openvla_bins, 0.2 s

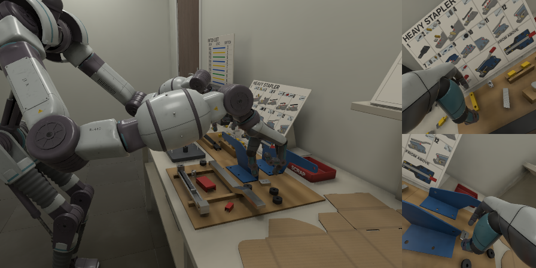R 197 109 767, 0 96 30, 99 -4 15, 26, tips 21 26 153, 22 90 155, 9 54 93. L 114 -33 1222, 0 96 29, -96 8 -27, 47, tips 21 -11 153, 21 -104 155, 9 -54 93. Camera 385, 0 -96 -30

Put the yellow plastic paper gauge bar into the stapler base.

127 130 128 128 128 128 58 128 128 128 128 128 128 128 128 128 127 130 129 128 128 128 101 128 128 128 128 128 128 128 128 128
